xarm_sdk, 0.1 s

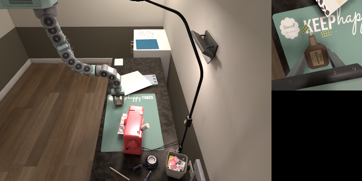R 564 -129 16, 0 0 -100, 100 7 0, 63. Base. Camera 718 -1283 1148, 0 76 -65, 100 0 0
arm.set_servo_cartesian([564.2, -128.8, 15.6, -179.8, 0.0, 94.0])
arm.set_gripper_position(486)
base.move(0.0, 0.0, 0.0)

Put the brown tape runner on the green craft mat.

arm.set_servo_cartesian([564.0, -128.2, 1.0, -180.1, 0.2, 94.1])
arm.set_gripper_position(414)
base.move(0.0, 0.1, 0.0)
